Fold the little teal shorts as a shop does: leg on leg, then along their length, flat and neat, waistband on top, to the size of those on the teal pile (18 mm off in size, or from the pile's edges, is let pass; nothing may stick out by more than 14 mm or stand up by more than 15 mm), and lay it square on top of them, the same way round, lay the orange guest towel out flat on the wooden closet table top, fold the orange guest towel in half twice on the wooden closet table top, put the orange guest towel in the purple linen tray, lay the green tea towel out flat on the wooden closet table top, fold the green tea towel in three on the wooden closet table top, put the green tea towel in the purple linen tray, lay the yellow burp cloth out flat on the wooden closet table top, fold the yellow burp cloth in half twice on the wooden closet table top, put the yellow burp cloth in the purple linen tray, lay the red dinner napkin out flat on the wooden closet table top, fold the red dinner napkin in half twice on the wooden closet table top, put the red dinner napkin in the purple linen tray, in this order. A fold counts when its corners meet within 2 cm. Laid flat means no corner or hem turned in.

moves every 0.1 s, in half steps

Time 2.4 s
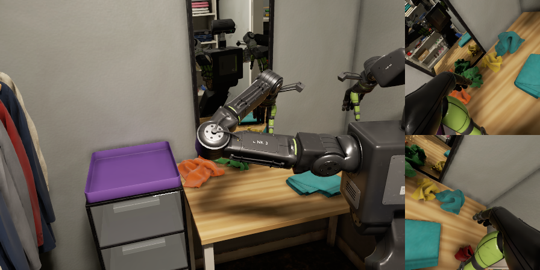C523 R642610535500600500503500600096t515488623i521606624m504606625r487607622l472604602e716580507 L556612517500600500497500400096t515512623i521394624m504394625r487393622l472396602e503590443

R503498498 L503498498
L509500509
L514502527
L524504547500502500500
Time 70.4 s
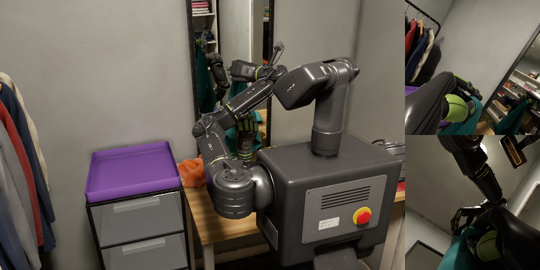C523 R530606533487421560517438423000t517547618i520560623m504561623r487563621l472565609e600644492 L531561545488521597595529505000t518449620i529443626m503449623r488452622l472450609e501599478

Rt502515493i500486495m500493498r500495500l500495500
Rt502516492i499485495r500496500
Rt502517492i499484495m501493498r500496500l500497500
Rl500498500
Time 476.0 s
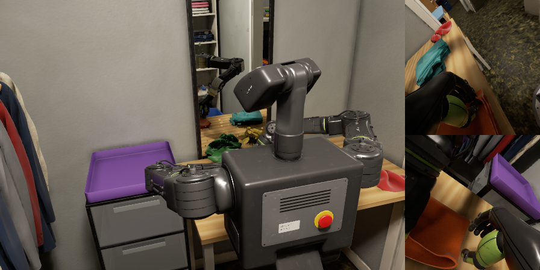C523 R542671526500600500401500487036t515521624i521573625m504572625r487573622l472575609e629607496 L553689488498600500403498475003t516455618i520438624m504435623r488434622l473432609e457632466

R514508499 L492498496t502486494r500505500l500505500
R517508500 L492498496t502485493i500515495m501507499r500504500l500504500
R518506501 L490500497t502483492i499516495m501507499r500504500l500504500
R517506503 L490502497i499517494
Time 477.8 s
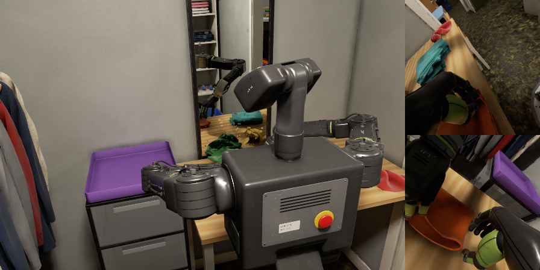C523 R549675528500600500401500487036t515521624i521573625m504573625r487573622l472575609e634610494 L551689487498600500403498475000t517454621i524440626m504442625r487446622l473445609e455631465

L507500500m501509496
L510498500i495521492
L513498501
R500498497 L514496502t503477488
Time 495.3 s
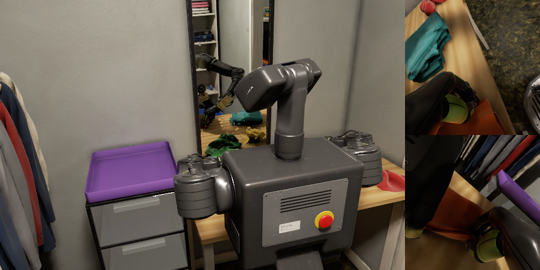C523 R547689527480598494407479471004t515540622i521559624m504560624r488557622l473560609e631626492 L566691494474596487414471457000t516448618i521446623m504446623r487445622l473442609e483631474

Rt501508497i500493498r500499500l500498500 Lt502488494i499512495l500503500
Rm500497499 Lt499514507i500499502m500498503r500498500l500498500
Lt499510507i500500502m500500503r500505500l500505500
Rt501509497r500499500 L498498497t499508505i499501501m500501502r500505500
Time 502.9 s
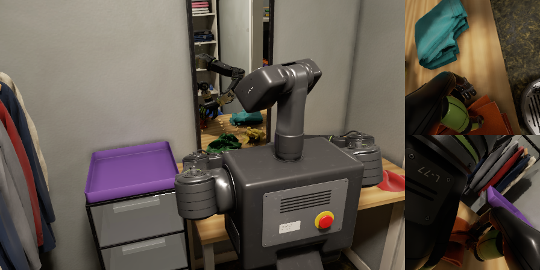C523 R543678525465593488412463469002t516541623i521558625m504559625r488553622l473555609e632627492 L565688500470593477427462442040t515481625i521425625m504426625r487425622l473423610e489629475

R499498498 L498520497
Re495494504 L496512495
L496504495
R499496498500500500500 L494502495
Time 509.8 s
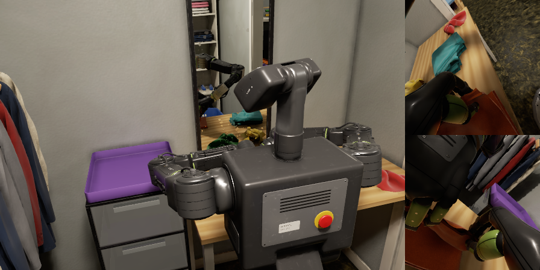C523 R537672522476597491409474468003t516541623i521558625m504559625r488553622l473555609e630619495 L552672491492600497409491460000t517455622i519438626m504441626r487448621l473446610e459627469

R468480484 L465472479
R465480483502498499500e478484511 L462476478
R464480484e475484513 L459478478
R460484482500500500500e474490512 L457480479e459484481
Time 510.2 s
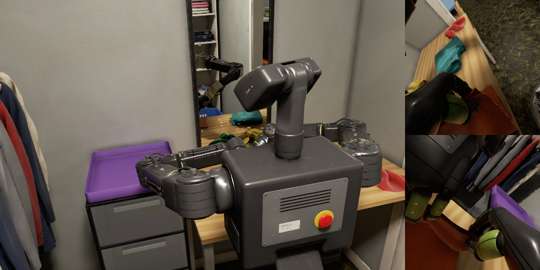C523 R530668519477597492409476467003t516541623i521558625m504559625r488553622l473555609e626615497 L544667487493600498408493462000t517455622i519438626m504441626r487448621l472446610e451625465

R459492481 L456486477e458486476
R457494485 L456492477e457492472
R461502487 L455504476e458502466
R466508488 L457514479e461506467
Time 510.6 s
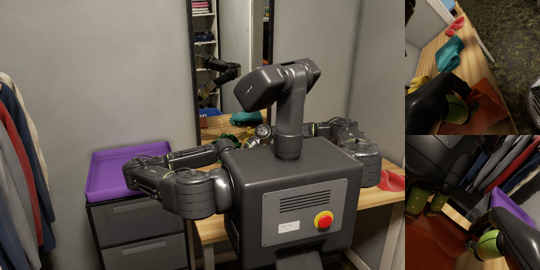C523 R521667515477597492409476468002t516541623i521558625m504558625r488553622l473555609e620614499 L535666483493600498408493462000t517455622i519438626m504441626r487448621l472446610e442623459

R473512490 L467520482
R495518496 L491522491r500501500
R518514507 L519514506
R542514517 L541512515500500500500
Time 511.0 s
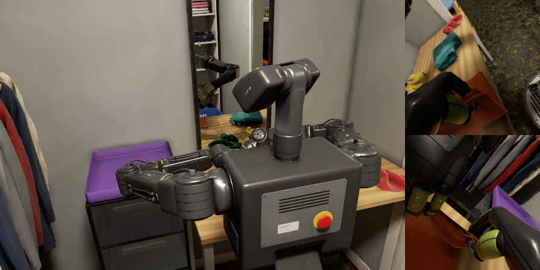C523 R519671515477597492408476468002t516541623i521558625m504558625r488553622l473555609e618617499 L532670481493600497408493462000t517455622i519438626m504441626r487448622l472446610e440625457

R551514519 L550512518
R552516517 L547516517
R545520514 L543518515
R539522513e519508491 L539522513
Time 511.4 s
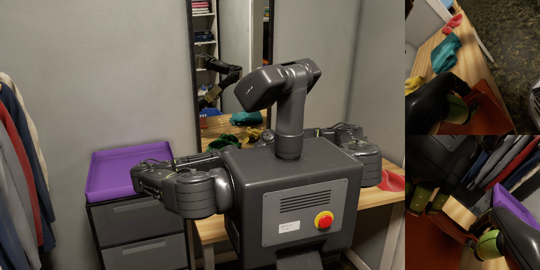C523 R530675519477597492409476468002t516541623i521558625m504558625r488553622l473555609e625620496 L542674486493600497408492462000t517455622i519438626m504441626r487448622l472446610e449628463

R537526513 L537526513
R535526511 L534528510
R531528509 L533530508
R529528509 L531532509
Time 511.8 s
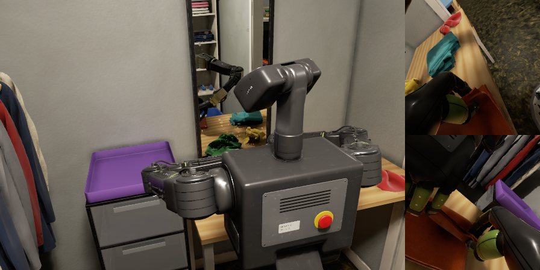C523 R537681522477597492409476468002t516541623i521558625m504558625r488553622l473555609e628622495 L550681488493600497408492462000t517455622i519438626m504441626r487448622l472446610e456632466

R526528508 L527532510
R519524506 L520528507
R512516503 L514520505
R506508501 L506510501
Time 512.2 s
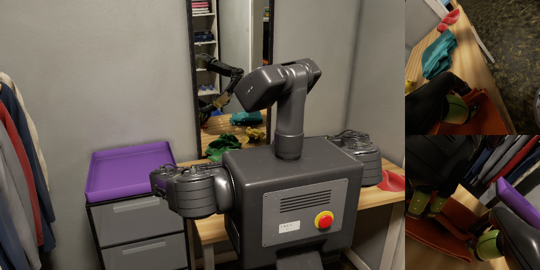C523 R542686524477597492409475468002t516541623i521558625m504558625r488553622l473555609e630626493 L555687491493600497408492462000t517455622i519438626m504441626r487448622l472446610e461636466

hold
L499498498
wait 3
L500498497
R500498500
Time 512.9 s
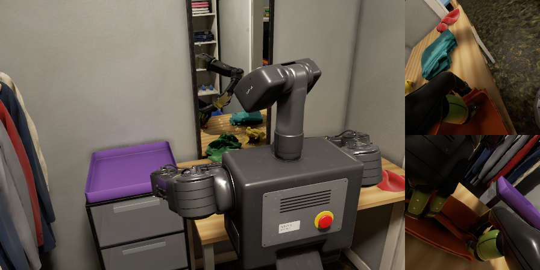C523 R542687524477597492409476468002t516541623i521558625m504558625r488553622l473555609e629626493 L555687491493600497408493462000t517455622i519438626m504441626r487448622l472446610e462636466

L503500498
R501498502t501510496i499492497 Lt501481491i501519493m500509495r500499500l500499500
Rt501509497m500496499 L502498496t499499499i502508497m500502498r500493500l500495500
R503498500t500505498i500495498m500498499r500502500l500502500 L502496496t498511502i502501499m500497499r500492500l500490500
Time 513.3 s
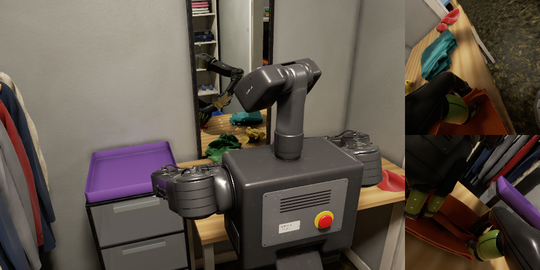C523 R543687525477597492409476468003t516540623i521558625m504558625r488553622l473555609e629626493 L556688491493600497408493462002t517457622i520438626m504440626r487444622l472443610e462637467

Rt500496501i500502500m500503500r500508500l499508501 L505496496t498514502i501499499m500496499r500491500l500490500
R504498499t499487501i500508500m500508500r500510500l498512501 L504496499t498519502i501493499m500492499r500491500l500490499
R504496499t499489501i500506500m500506500l500509500 L503498500t499513501i501494500m500495500
R504496499t499485501i500512500m500511500r500512500l500508500 L503498500t500511500i500491500m500491500r500491500l500491500
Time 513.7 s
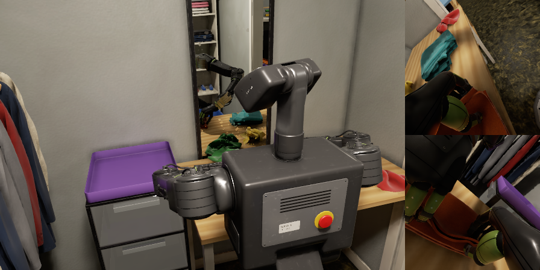C523 R544687525477597492409476468020t515529624i521564625m504565625r488563622l472566609e630626493 L557687491493600497408493462027t515475624i521433625m504434625r487434622l472432609e463637467

R503496498t500494500i500505500m500504500r500507500l501506499 L503496500t500504500i500495500m500495500l500494500
R503496498t500491500i500508500m500508500r500510500l501510500 L503496500t500504500i500493500m500493500r500493500l500493500
R503492500i500505500 L503494500i500496500
R501486502t500496500l500505500 L503486500t500502500
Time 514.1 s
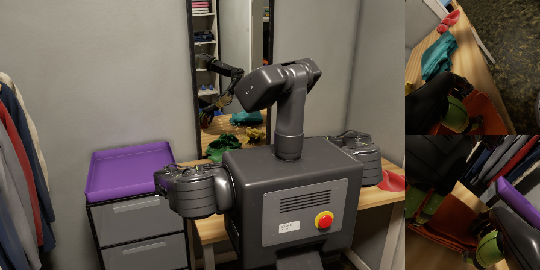C523 R545686525477597492409476468039t515520624i521573625m504574625r487574622l473576609e631626493 L558687491493600497408493462039t515480624i521426625m504426625r487426622l472424609e464636467

R501478502e501484504 L500478500
R500472500 L500472500e499480508
R502470499 L499470498
R501470502500506497500 L499470498502494499500
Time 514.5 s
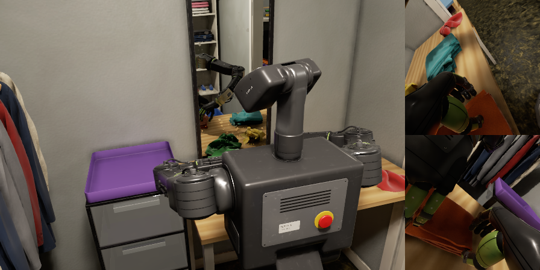C523 R545680526477597492408476468040t515519624i521574625m504574625r487575622l472577609e632622493 L558681492493600498408493461040t515480624i521426625m504426625r487426622l472423609e464633469

R500472503502512496500 L498474497500488497500
R492474503501518494500 L493474498502480496500
R489476505501524492500 L489474495504474495500
R484474509503526490500 L485476496504472495500
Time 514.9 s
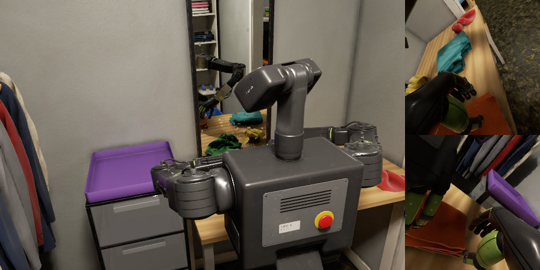C523 R544675528481598496403481482040t515519624i521574625m504574625r487575622l472577609e634618493 L557676492497600499415497447040t515480624i521426625m504426625r487426622l472423609e462632468

R481474509501526492500 L482478496504474495500
R482480506501520494500 L485482496502478496500
R486486505501514494500 L490486497502484496500
R492492503502508496500 L496492498502492499500
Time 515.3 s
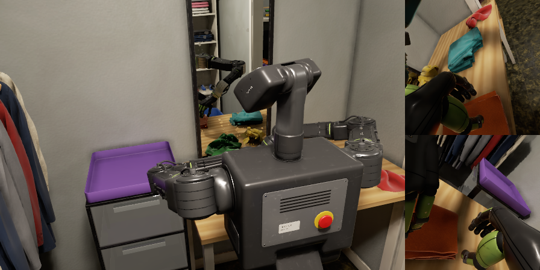C523 R541672530486599499401486495040t515519624i521574625m504574625r487575622l472577609e633612494 L554673491500600500424500435040t515480624i521426625m504426625r487426622l472423609e460633467

L498496497
hold
hold
R505496494500506500500t500499500r500501500 L487496499500496500500
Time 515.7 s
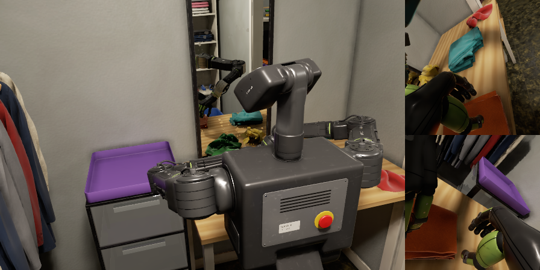C523 R542672530486599500401486497040t515519624i521574625m504574625r487575622l472577609e634611494 L553672491500600500425500434040t515480624i521426625m504426625r487426622l472423609e459633467

R513496491499514498500t500498500i500502500m500502500r500502500l500502500e517482493 L474492502502490499500
R521496487499524498500 L460488502503484498500
R527496483499530498500t500498500i500502500m500502500r500502500l500502500 L450484502503480498500
R529496479500532500500 L446484505504478499500
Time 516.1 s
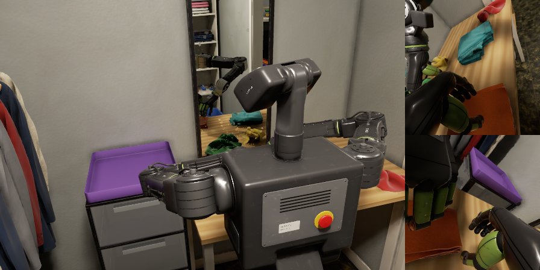C523 R546672527487599501402487515044t515517624i521576625m504576625r487577622l472579609e639607491 L545670493501600502433502426040t515480624i521426625m504426625r487426622l472423609e454633464

R530494480500530500500t500498500i500502500m500502500r500502500l500502500 L448486506504478499500
R530494480499530498500 L446484505503478500500e463488480
R530494480499532498500t501497500i500502500m500502500r500502500l500502500 L446484505502478499500e462486478
R530494480499532498500 L446484505503480498500
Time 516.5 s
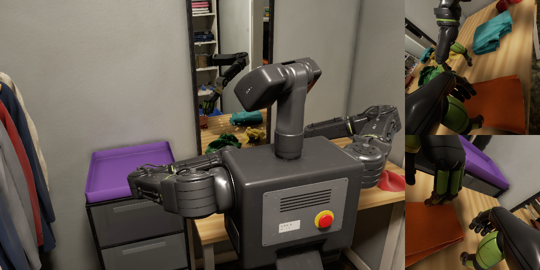C523 R553671524488599504408487537048t515515624i521578625m504579625r487579622l472581609e646600486 L534667494502600505446505416040t515480624i521426625m504426625r487426622l472423609e446631459

R529496479499532498500t500498500i500502500m500502500r500502500l500502500 L444484504504480499500
R527494480499532498500e528500477 L444484504504478499500
R529494482499532498500t500498500i500502500m500502500r500503500l500502500e523506478 L445484506503478498500
R530494483499532498500i500502500 L446484505503478498500
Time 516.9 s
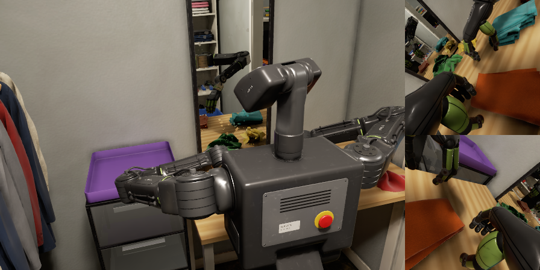C523 R560670520490599506419489557052t515513624i521580625m504581625r487581622l472583609e652600481 L522664496502600508460508409040t515480624i521426625m504426625r487426622l472423609e438630453

R531494482499532498500t500497500i500502500m500502500r500502500l500502500 L448486503503478500500
R530492483499532498500i500502500 L446484505503478500500
R531494485499532498500t500498500i500502500m500503500r500502500l500502500 L446486507503478498500
R530494483499532498500m500502500 L446486507503478498500e472486471
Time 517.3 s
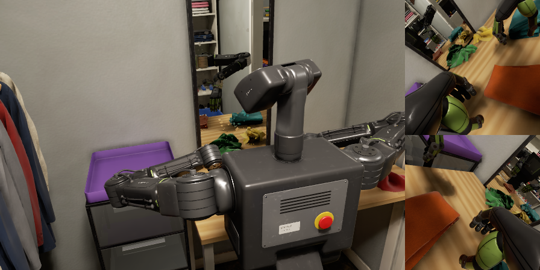C523 R567669517492599507435490575057t515511624i521583625m504583625r487583622l472586609e657603476 L511661497502599510476511403040t515480624i521426625m504426625r487426622l472423609e432629447

R530494483500532497500t500498500i500502500m500502500r500503500l500502500 L448484506504478499500
R530496483500532497500 L446484507504478499500
R530498483499530498500t500498500i500502500m500502500l500502500 L448486506504480499500
R525498487499524498500l500501500 L456490505502484499500
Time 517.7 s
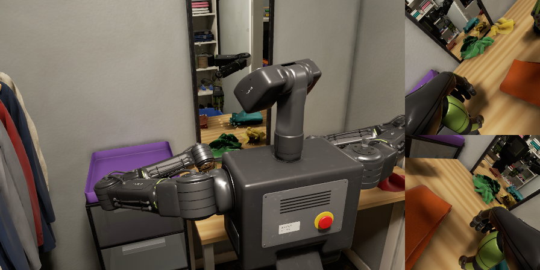C523 R574668514495600508454490588061t515509624i521585625m504585625r487586622l472588609e660605472 L500658499501599514491514401040t515480624i521426625m504426625r487426622l472423609e426626441

R517498490499518498500m500501500 L470492502502488499500
R508498494 L484494499
hold
hold
hold
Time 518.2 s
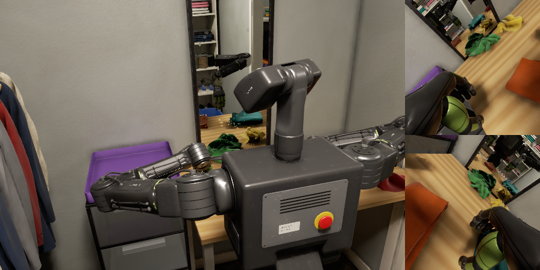C523 R575669513496600508459491591062t515509624i521585625m504585625r487586622l472588609e661605471 L497658499501599514495514401040t515480624i521426625m504426625r487426622l472423609e425626438

L502498499500498500500
R496498498m500499500l500499500
R477502502497500500500 L499500498
R451510511493500498500t500502500i500499500r500498500l500498500
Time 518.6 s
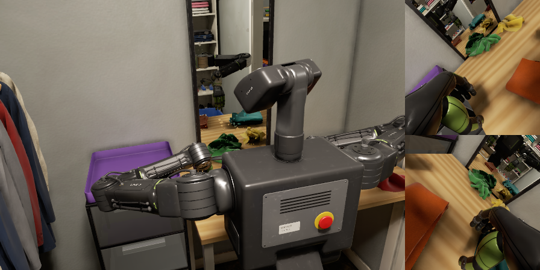C523 R573669513496600507459492591061t515508624i521585625m504585625r487586622l472587609e659605474 L497657499501599514496514401040t515480624i521426625m504426625r487426622l472423609e425626439

R421516523491500494500t500506500i500497500m500499500e415492584
R398518530487502492500t500503500m500497500r500497500l500498500
R394518528485502493500t500506500i500497500m500498500
R401518523485500493500t500501500i500498500m500497500r500497500l500498500
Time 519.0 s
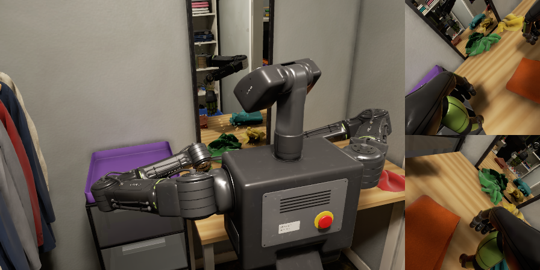C523 R554673519501600498459503591055t515513624i521582625m504583625r487583622l472585609e638605492 L496658500501599514496514401040t515480624i521426625m504426625r487426622l472423609e425626439

R411518521486500495500t500505500i500497500m500499500l500498500e399502549
R420518519486500495500t500501500m500497500r500497500l500497500 L502496496
R431518518486500495500t500505500i500497500m500499500
R442518515485500493500t500500501m500497500r500498500l500498500
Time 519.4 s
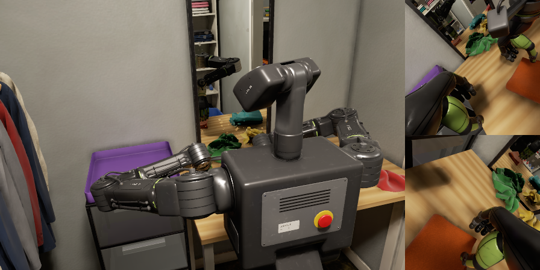C523 R536678523506599486460515590048t515516624i521579625m504580625r487580622l472582609e618606500 L496658499501599514496514401040t515480624i521426625m504426625r487426622l472423609e425626439

R458518511487500492500t500504500i500497500m500499500
R473516507488500494500t500499500i500499500m500497500r500499500l500499500
R486516505492500499500l500499500
R496518501497500500500
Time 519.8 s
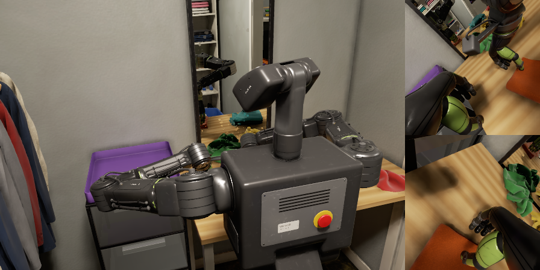C523 R529682525510597477460525588045t515517624i521577625m504578625r487579622l472580609e608608502 L496658499501599514496514401040t515480624i521426625m504426625r487426622l472423609e425626439

R502520499499500498500
R502520499
R502520499
R502520499
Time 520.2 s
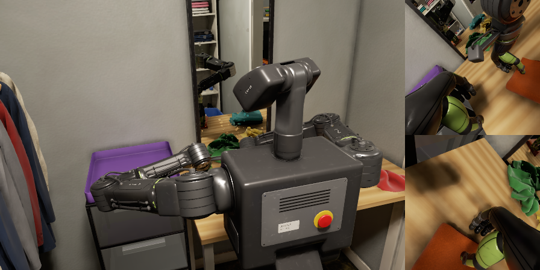C523 R529687525511597476461526588045t515517624i521577625m504577625r487579622l472580609e607611502 L496658499501599514496514401040t515480624i521426625m504426625r487426622l472423609e425626439

R503516498e497506500
R503512498e496502501
R502508499
R502506499
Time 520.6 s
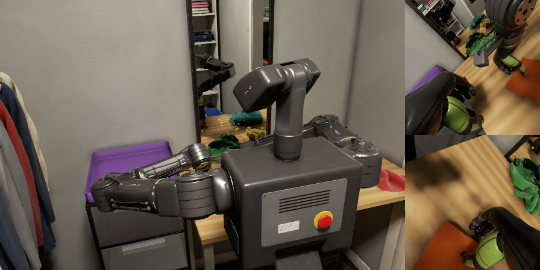C523 R530690525511597476461526588045t515517624i521577625m504577625r487579622l472580609e607612502 L496658499501599514496514401040t515480624i521426625m504426625r487426622l472423609e425626439

hold
Rr500495500l500496500
Rt500505500i500498500m500499500r500493500l500494500
R503500498497500500500t501510499i500495500m500497500
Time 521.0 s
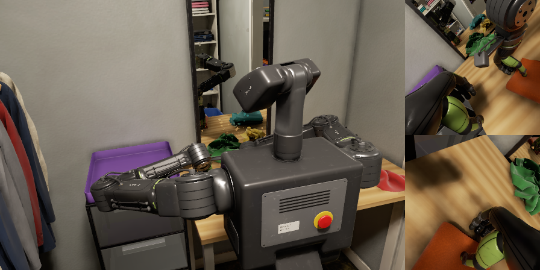C523 R530690525511597477461526588045t515517624i521577625m504577625r487574622l472577609e606612502 L496658499501599514496514401040t515480624i521426625m504426625r487426622l472423609e425626439

R502500496t501515497i500492499m500496499l500497500
R502500496496502498500t501513498i500493499m500495499r500497500l500497500
R502498496496500498500t500511498i500493499m500495499r500496500l500496500
R502498496496500498500t500506499i500496500l500496500
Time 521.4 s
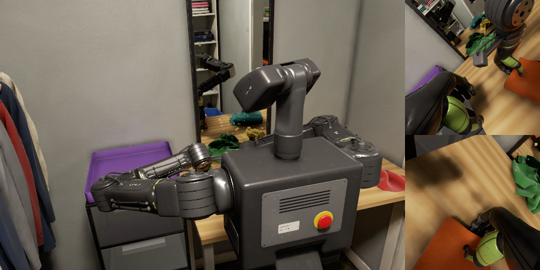C523 R530690524512596474461529587025t516530623i521569624m504572624r487570622l472572609e606612502 L496658499501599514496514401040t515480624i521426625m504426625r487426622l472423609e425626439

R504498495497500500500t500508499i500495500m500495500r500496500l500496500
R504498495497500500500i500495500r500496500l500496500
R505498494496500498500i500495499m500496500r500496500l500496500
R502498493496500498500m500496500r500496499l500496500
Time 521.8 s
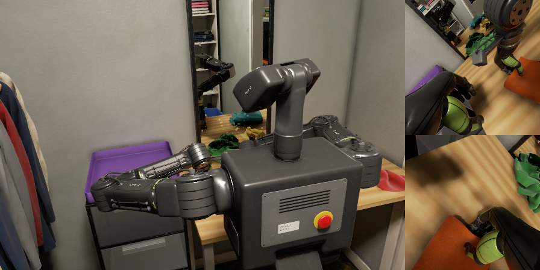C523 R530690523513595471462532587017t516534623i521565625m504567625r487565622l472567609e606612502 L496658499501599514496514401040t515480624i521426625m504426625r487426622l472423609e425626439

R502498493496500498500t500501500r500496499l500496500
Rt500502500
R502500496t500508498i500495499m500497499r500498500l500498500
R502500493t501510497i499494499m500496499r500498500
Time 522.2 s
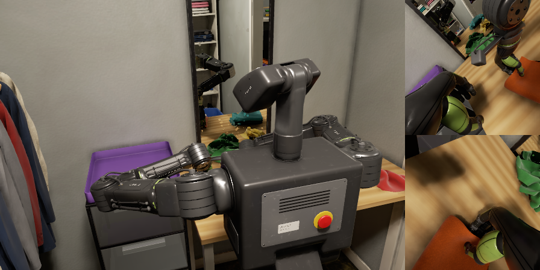C523 R531690523514594469462534586013t516535623i521563624m504565625r487562621l472563609e606612502 L496658499501599514496514401040t515480624i521426625m504426625r487426622l472423609e425626439

Rt501510497i499494499m500496499l500499500
R504498495t500510497i500494499m500496499r500498500l500498500
R504498495i500494499r500498500
R504496495t500510497m500496500r500498500l500498500
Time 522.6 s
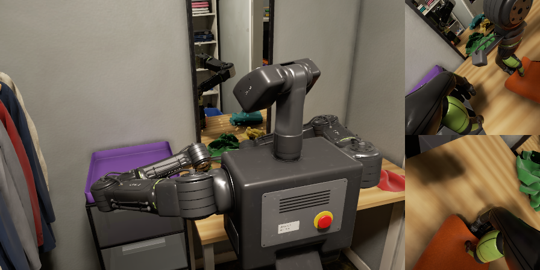C523 R531690522514594469462534586009t516538622i521561624m504562624r487560621l472561609e606612502 L496658499501599514496514401040t515480624i521426625m504426625r487426622l472423609e425626439

Ri500493498r500498500
R502498496t500511496m500496499r500498500l500498500
Ri500493498m500496499r500497500
hold
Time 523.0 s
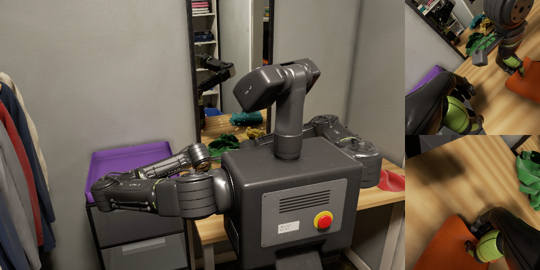C523 R531690521514594469462534586008t516538623i521560624m504561625r487558622l472559609e606612502 L496658499501599514496514401040t515480624i521426625m504426625r487426622l472423609e425626439

Rl500499500
Rt500512496i500493498
R502498496501500502500
R502496496505500504500m500496499
R504494495510500503500i499492498r500499500l500499500
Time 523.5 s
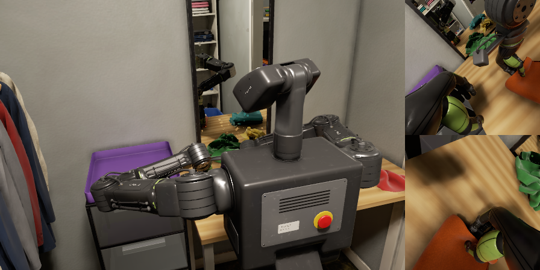C523 R531689521513595471462532587007t516538623i521560625m504560625r487557622l472558609e607612502 L496658499501599514496514401040t515480624i521426625m504426625r487426622l472423609e425626439

R504488492511500505500
R503484490511500505500t501513496
R505480489512500506500m501496498r500499500l500499500
R505476489512500506500i500492497m501495498r500498500
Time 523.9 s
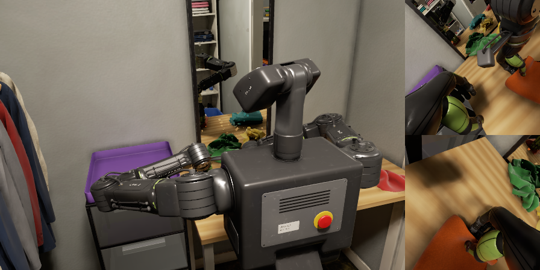C523 R531687520509597479461523589007t516538623i520559625m504560625r487556622l472557609e610611501 L496658499501599514496514401040t515480624i521426625m504426625r487426622l472423609e425626439

R506470488511500505500t501514495l500499500e512482499
R506468488511500505500i500491497
R505472489508500504500
R503478490505500504500
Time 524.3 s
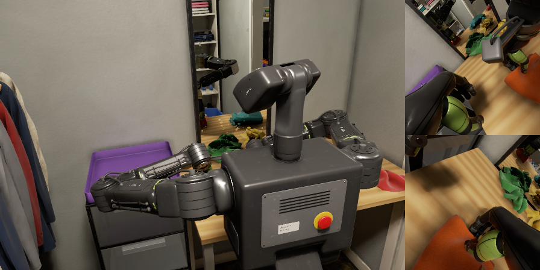C523 R532680518506599487460514591006t516538623i521559625m504559625r487554622l472556609e614607501 L496658499501599514496514401040t515480624i521426625m504426625r487426622l472423609e425626439

R502488496
hold
R502498499
hold
hold
